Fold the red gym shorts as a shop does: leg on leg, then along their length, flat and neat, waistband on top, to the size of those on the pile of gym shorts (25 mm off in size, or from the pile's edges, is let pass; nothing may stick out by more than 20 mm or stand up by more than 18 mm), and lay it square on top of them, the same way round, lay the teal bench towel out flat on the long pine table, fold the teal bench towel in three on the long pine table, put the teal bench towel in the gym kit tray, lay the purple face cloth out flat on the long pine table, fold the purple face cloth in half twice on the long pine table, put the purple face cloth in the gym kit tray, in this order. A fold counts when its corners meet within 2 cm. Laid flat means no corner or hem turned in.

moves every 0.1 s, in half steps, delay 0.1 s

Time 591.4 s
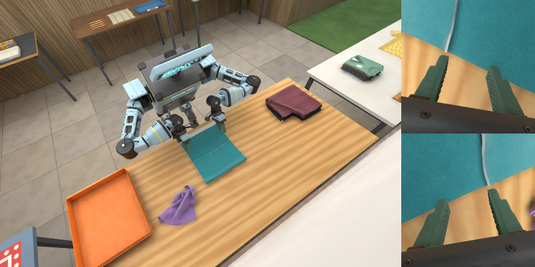C556 R461755393525588459546452425046e382712375 L517754427525588459454548575046e569713489

hold
hold
R488498519507500504500 L488500523507500504500
R477496542515500509504e506490499 L476500546515500509500
R467498557520500513500 L469498558520500513504
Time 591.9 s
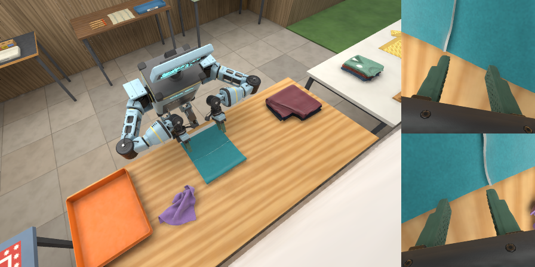C556 R460755396523590462547456424046e383712375 L515754430523590462453544576046e569713489

R463500560522500514500 L466498559522500514500
R462504561524500515500 L463498560525500513500e501490494
R462504561524500515500 L462500559524500515500e501472494
R465514556523500516500 L465512553524500515500e500482496
R471524550522500514500 L469524547522500514500
